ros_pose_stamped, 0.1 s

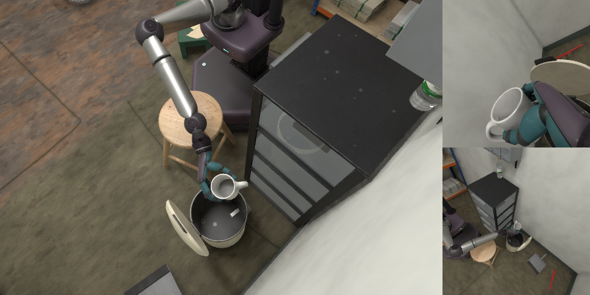R 572 510 654, -20 95 -25, 96 13 -26, 69, tips 14 6 124, 21 90 125, 4 92 125, -12 91 122, -28 88 109. Camera 736 711 1565, -25 -32 -91, -72 70 -4
pose: {position: {x: 0.5719, y: 0.5098, z: 0.6537}, orientation: {x: -0.576, y: -0.543, z: -0.318, w: 0.522}}
gripper: {position: 0.0694}
thumb: {thumb_x: 0.0142, thumb_y: 0.0065, thumb_z: 0.1244}
index: {index_x: 0.0208, index_y: 0.0900, index_z: 0.1251}
middle: {middle_x: 0.0036, middle_y: 0.0917, middle_z: 0.1251}
ring: {ring_x: -0.0123, ring_y: 0.0915, ring_z: 0.1218}
little: {little_x: -0.0275, little_y: 0.0885, little_z: 0.1095}

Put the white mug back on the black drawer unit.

pose: {position: {x: 0.5699, y: 0.5109, z: 0.7056}, orientation: {x: -0.530, y: -0.588, z: -0.334, w: 0.512}}
gripper: {position: 0.0545}
thumb: {thumb_x: 0.0160, thumb_y: 0.0416, thumb_z: 0.1186}
index: {index_x: 0.0209, index_y: 0.0712, index_z: 0.1246}
middle: {middle_x: 0.0037, middle_y: 0.0798, middle_z: 0.1241}
ring: {ring_x: -0.0115, ring_y: 0.0862, ring_z: 0.1220}
little: {little_x: -0.0274, little_y: 0.0883, little_z: 0.1097}
